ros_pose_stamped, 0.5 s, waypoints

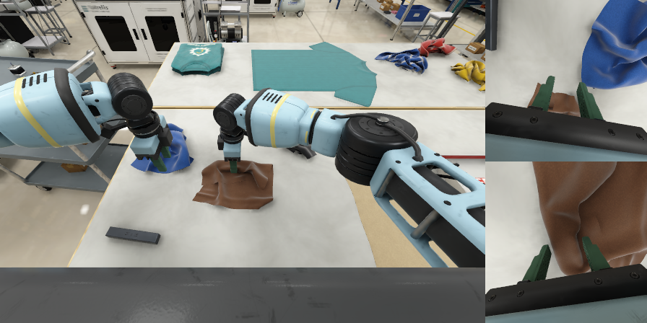R 554 28 853, 0 0 -100, -100 2 0, 54. L 495 224 935, 0 0 -100, 100 -1 0, 39. Base. Head 0 52. Camera 162 0 1360, 62 0 -79, 0 -100 0
right_pose: {position: {x: 0.5539, y: 0.0283, z: 0.8529}, orientation: {x: 0.700, y: -0.714, z: 0.001, w: 0.001}}
right_gripper: {position: 0.0539}
left_pose: {position: {x: 0.4953, y: 0.2239, z: 0.9351}, orientation: {x: 0.711, y: 0.704, z: 0.002, w: 0.000}}
left_gripper: {position: 0.0387}
base: {forward: 0.0000, left: 0.0000, turn_left: 0.000}
head: {pan: 0.000, tilt: 0.908}

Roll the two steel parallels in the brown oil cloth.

right_pose: {position: {x: 0.4892, y: -0.0107, z: 0.8825}, orientation: {x: 0.700, y: -0.714, z: 0.003, w: 0.000}}
right_gripper: {position: 0.0349}
left_pose: {position: {x: 0.4670, y: 0.1736, z: 0.9065}, orientation: {x: 0.710, y: 0.704, z: 0.002, w: 0.000}}
left_gripper: {position: 0.0291}
base: {forward: -0.0005, left: 0.0000, turn_left: 0.000}
head: {pan: -0.001, tilt: 0.907}
